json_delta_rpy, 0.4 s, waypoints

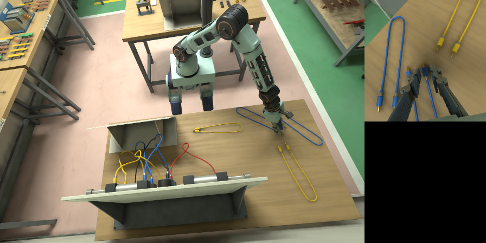R 465 460 38, 31 39 -87, 78 -63 -1, 26. Base. Camera 819 -11 967, -46 -6 -89, 8 99 -11

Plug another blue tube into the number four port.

{"arm": {"position": {"x": -0.9, "y": 0.4, "z": -11.0}, "rotation": {"roll": 0.0, "pitch": -0.2, "yaw": 0.0}}, "base": {"forward": -0.3, "left": 0.0, "turn_left": 0.0}}
